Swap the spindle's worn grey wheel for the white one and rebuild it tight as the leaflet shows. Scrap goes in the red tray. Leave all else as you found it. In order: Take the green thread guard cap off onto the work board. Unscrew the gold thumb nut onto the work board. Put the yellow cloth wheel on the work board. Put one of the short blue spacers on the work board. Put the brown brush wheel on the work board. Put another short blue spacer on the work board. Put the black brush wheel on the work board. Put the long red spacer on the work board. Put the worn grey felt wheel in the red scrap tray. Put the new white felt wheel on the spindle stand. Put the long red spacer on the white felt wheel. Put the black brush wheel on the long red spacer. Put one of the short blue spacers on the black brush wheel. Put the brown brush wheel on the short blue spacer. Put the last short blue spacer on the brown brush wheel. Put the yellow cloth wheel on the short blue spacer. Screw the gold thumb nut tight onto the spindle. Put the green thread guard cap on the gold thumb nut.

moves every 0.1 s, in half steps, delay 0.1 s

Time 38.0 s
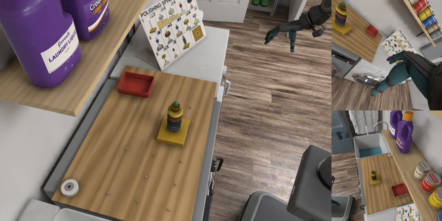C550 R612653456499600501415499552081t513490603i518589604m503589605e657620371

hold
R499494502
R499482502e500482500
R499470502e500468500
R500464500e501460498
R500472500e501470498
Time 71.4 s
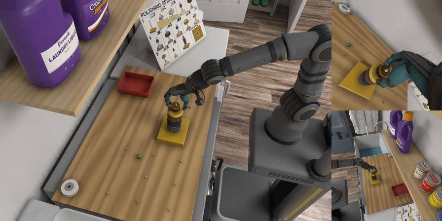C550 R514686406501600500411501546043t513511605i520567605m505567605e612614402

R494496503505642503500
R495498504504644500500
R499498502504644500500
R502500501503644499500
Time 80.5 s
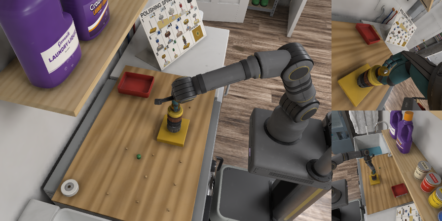C550 R514685405501600501492499600025t513520604i520558605m505558605e593621393

R502498501500356500500t500514497i499493499
R502498501500360500500t500516496i499492498m500495498
R502498501499372502500
R501498503499384502500
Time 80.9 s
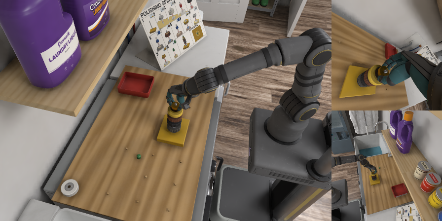C550 R514685406501600501431500573025t513520604i520558606m505558605e608615400

R501498503499394502500t500514496
R500498504501400503500
R498498504501402503500
R498498504499398502500
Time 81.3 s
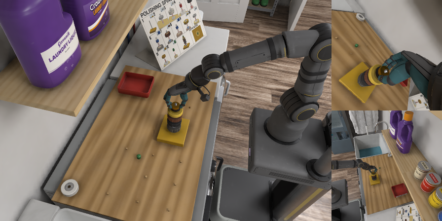C550 R513685406501600501401500510025t513522604i520559605m505560605e613613403

R498498504496384503500
R496498503496372503500
R496498503496362503500
R497498501496358503500e393542521
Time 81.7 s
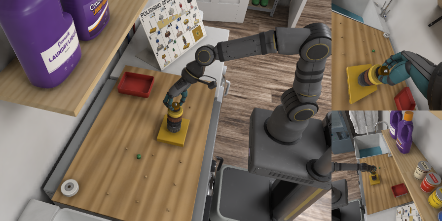C550 R512685407500600502408501461024t513522604i520559605m505560605e607615405

R497498501495354502500
R498500499496354500500
R499500502496354498500
R500500500496354498500
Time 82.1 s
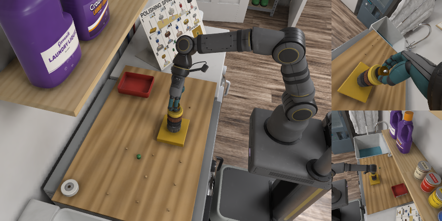C550 R511685406498600500470500405025t513521604i520558605m505559604e590622409

R499500502496354498500
R499500502496376498500
R501500503499418497500
R502500501499458497500
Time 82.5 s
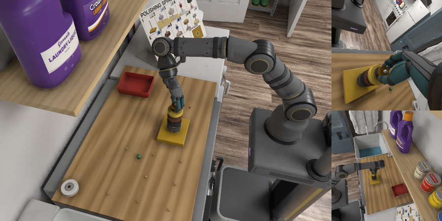C550 R511685405499600499545499411025t513521604i520558605m505558604e574635411

hold
Rt499512497m500496499
Rt499509498i499494499m501497500
hold
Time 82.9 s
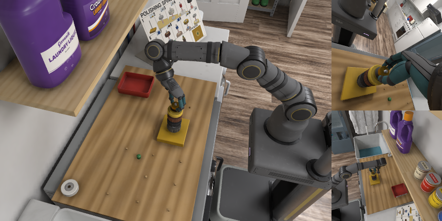C550 R511685404500600498561499420025t513521604i520558605m505558604e571640411

Rt500505499i499497499m500498500
R500498500500504500500t500501500i500499500m499500500
R500498500500520500500t501500500i500501500
R499498502500546500500t500499500i500502500m500502500
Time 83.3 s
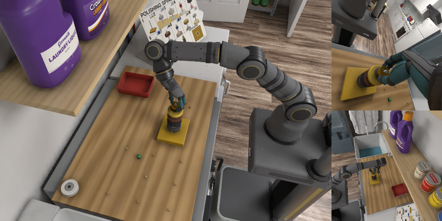C550 R511685404500600498560498420026t513520604i520558605m505559605e571640411

R501498503500576500500t500499500i500503500m500503500
R501498503500604500500t500498500i500503500
R502498501499624502500t500493500i500507500m500506500e588416485
R502498501499634502500
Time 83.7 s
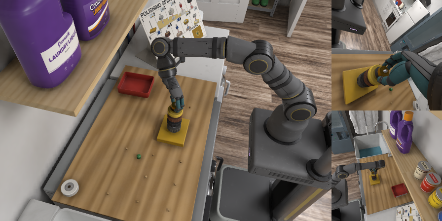C550 R511685405500600499531499405031t512518604i520561606m505561605e577633412

R502498501499636502500
R503496504500638500500
R503498504500638500500
R503498504500638500500m501501500
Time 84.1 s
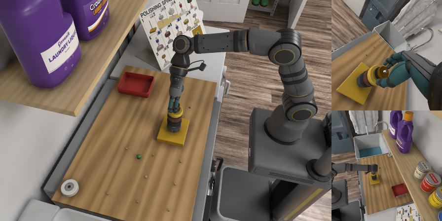C550 R511685406499600500459499409042t512512604i520567605m505566605e593620408

R501500503499632502500
R501500503501622503500
R499500502501612503500
R498498499501604503500
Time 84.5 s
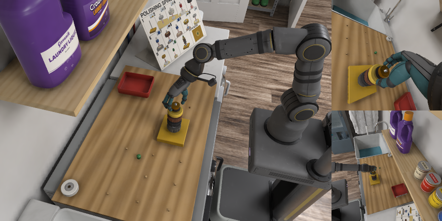C550 R513685407500600501408500460043t512511604i520567605m506567605e608614405

R496496498501600503500
R496496498501598503500
R496496500503606504500
R495496502503618504500
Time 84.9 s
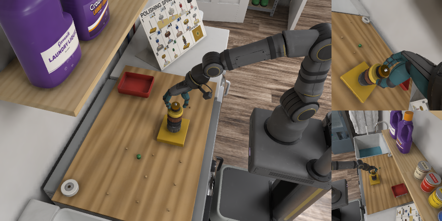C550 R514686407501600500401501515043t512511604i520567605m506567605e613613403

R494494503504628505500
R493494505505636503500
R494496503505638503500
R496498503504640500500
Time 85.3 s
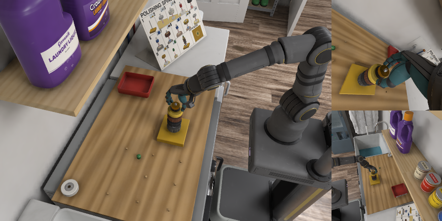C550 R514685406501600500431501572043t512511604i520567605m506567605e607615399

R499498502503638499500
R500500500503636499500
R501500498503604499500
R501502498503564499500
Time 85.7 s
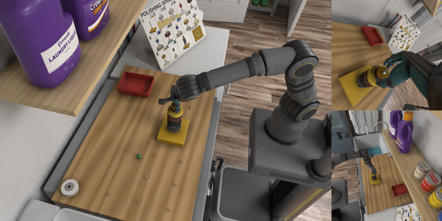C550 R514685405500600500499500600043t512511604i520567605m506567605e592622392

R500500500501528498500
hold
hold
hold
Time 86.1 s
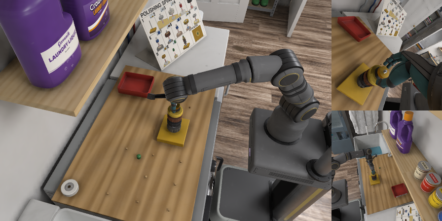C550 R514685404501600501526499596043t512511604i520567605m506567605e585626390

R501500503500498500500t500502500i500498500m500498500
R501498503500494500500t500508500i500495500m500493500
R502498501500492500500t500510500m500493500
R502498501500486500500t500505500i500494500
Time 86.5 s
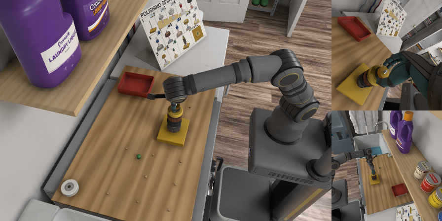C550 R514685405501600501525499597036t512515605i520564606m506563605e585626390

R502500501500476500500t500504500i500494500m500495500
R501500503500460500500t500500499i499499500m500499500
R501498503500428500500t500506499i499498499m499497499
R501498503500396500500t501513497i499496499m499495498
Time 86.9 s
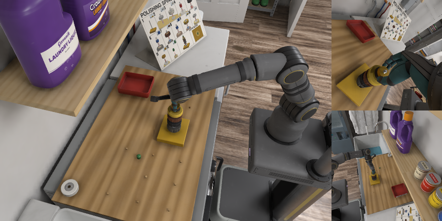C550 R514685405501600501511498599029t513518604i520560606m506559605e588624391

R501498503500374500500t501517496i499494498m500494498
R501498503500364500500t500515496
R501498503500360500500t500516496i500493498m500493498
R501498503500360500500t499516496
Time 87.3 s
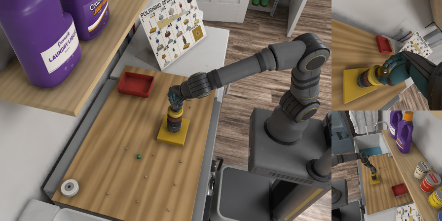C550 R514685406501600501456499590025t514520604i519559605m505558605e601617396

R502498501499370502500
R501498503499384502500i499493499
R501500503501396503500
R500500504501400503500
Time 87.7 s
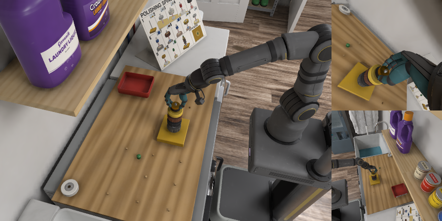C550 R513685406501600501405500531025t513522604i520560605m505559605e612614402

R500500504501402503500
R498500504499398502500
R498498504497386501500t499513496i499491498m500491497
R497500501496372503500
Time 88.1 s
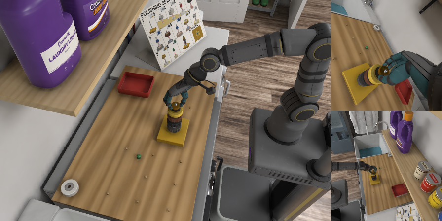C550 R513685407500600502402500478025t513522604i520560605m505559605e612614404

R497498501496362503500
R497498501496358503500
R497498501495358502500
R499500502496358500500e384564523
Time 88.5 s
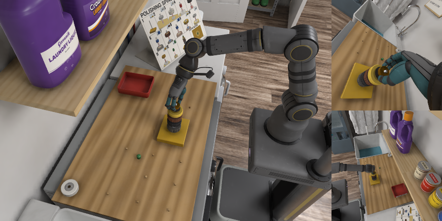C550 R511685406499600501442500418025t512521604i521558605m505558605e600617407

R499500502496356500500
R499500502498356499500
R499500502498358499500
R500500500499370497500
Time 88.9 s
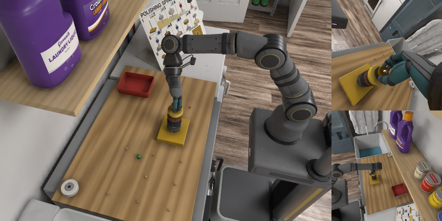C550 R511685405499600499516500401025t513521604i521558605m505558605e582627410

R502500501499410497500
hold
R502500501498480499500t500515496i498493498m501493498
Rt500514496m501494498
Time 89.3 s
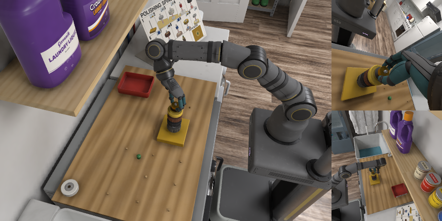C550 R511685404500600499560499420025t513521604i521558605m505558605e571639411

Rt500511498i499496499m501496499
Rt500510498
Rt500507499i499497500m500497500
R499498502500504500500t500502500i500499500m500499500
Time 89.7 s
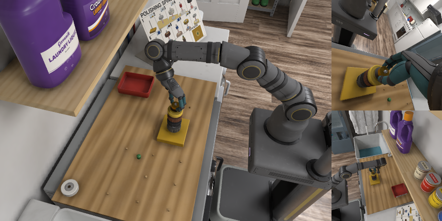C550 R511685404500600498561499421025t513520604i520558605m506558605e571639411

R499498502500516500500t500499500i500501500m500501500
R499500502500542500500
R502500501500570500500t500498500i500502500m500502500
R502498501500600500500t500498500i500502500m500503500
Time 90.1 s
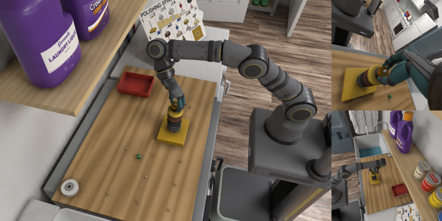C550 R511685404500600498551499414029t512518604i520560605m505560605e572638411

R501498503500620500500t500494500i500507500m500507500
R501496503500630500500t500494500i500506500
R501498503500634500500
R502498501499636502500
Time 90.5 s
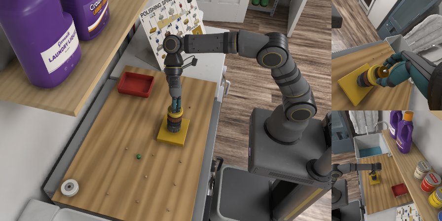C550 R511685405499600499490499400040t512513604i520566605m505566605e583627411

R502498501499636502500
R502498501499636502500
R503498504499634502500
R503498504499626502500
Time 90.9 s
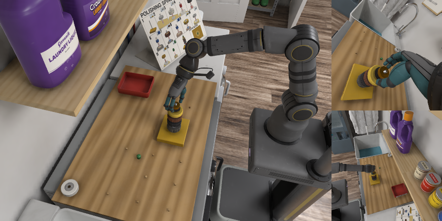C550 R512685406499600500425500434042t512512604i520566605m506567605e600617407

R501498503499616502500
R498498499501608503500
R496498498501600503500
R495496497501598503500
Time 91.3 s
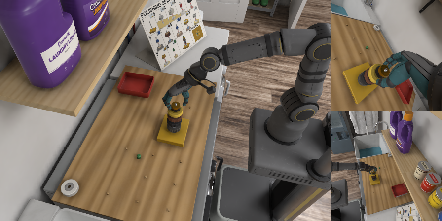C550 R513685407501600501400501492042t512512604i520566605m506567605e612614404

R494496499501604503500
R495496502503612504500
R494496503504622502500
R494494503505630503500
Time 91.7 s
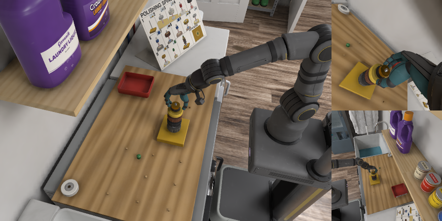C550 R514685406501600500412501547042t512512604i520566605m506567605e612614402

R495494504505636503500e420526451
R497496505504638502500
R498498504504638500500
R499500502503638499500
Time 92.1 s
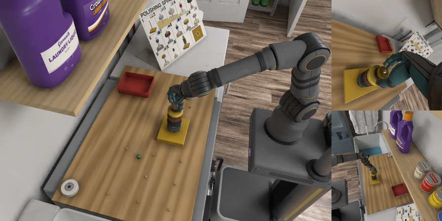C550 R514685406500600500465500594042t512512604i520566605m506567605e601617396

R501502498504612497500
R501502498503570499500
R503500499501534498500
hold
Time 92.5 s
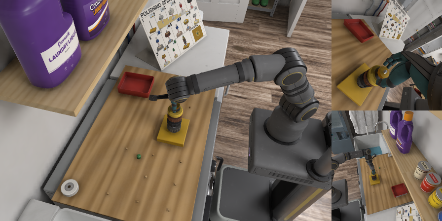C550 R514685405501600501521499598042t512512604i520566605m506567605e587625390

hold
hold
Rt500501500m500499500
R501500503500496500500t500506500i500495500m500495500
R501500503500494500500
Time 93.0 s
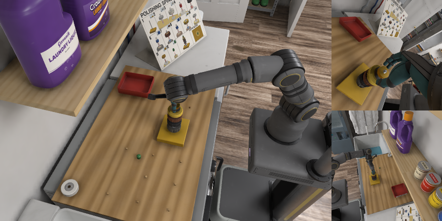C550 R514685405501600501524499597042t512512604i520566605m506567605e586626390

R502500501500492500500i500495500m500495500
R500500500500486500500t500504500i500495500m500495500
R500498500500476500500t500504500i500495500m500495500
R499498502500460500500t500504500
